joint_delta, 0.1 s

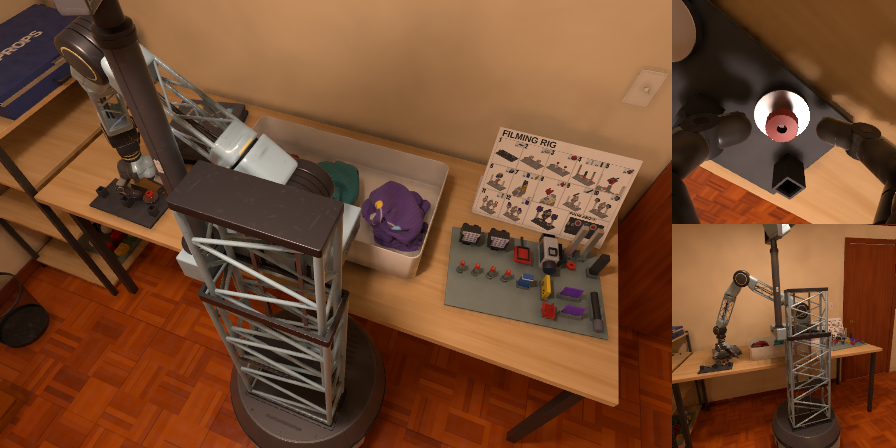R joints -89 53 -15 101 27 28 110, 202 655 41, -1 2 -100, 58 -82 -2, 52, tips 0 -39 161, 30 122 159, 0 37 164, -30 122 160. Torso joints 580. Base. Camera -507 -310 1181, 57 22 -79, 36 -93 0

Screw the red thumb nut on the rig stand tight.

R506499509500486498468501t500500501i500504496m500500500r500504496 B500500500
